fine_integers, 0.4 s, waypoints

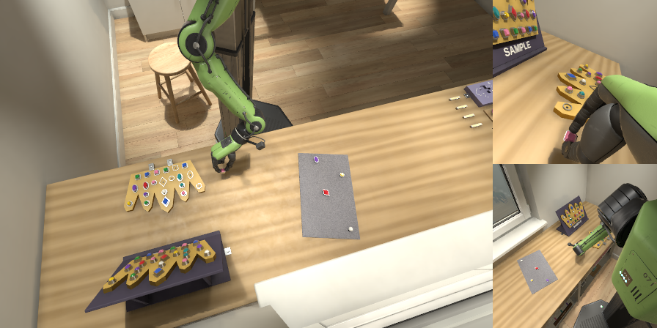R 15 -539 58, 0 -31 -95, -82 -54 18, 5, tips 16 32 124, 16 61 125, 7 44 68, -10 42 60. Base. Camera 202 -855 882, -12 40 -91, 96 29 0
1464,-53877,5812,25228,-13289,2065,546,1561,3176,12391,1578,6058,12530,673,4387,6803,-990,4170,5991,0,0,0

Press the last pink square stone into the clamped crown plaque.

-12529,-55698,6074,26786,-12329,1828,0,1606,3478,12325,1577,5786,12386,669,4392,6821,-987,4145,5914,-4,-3,4
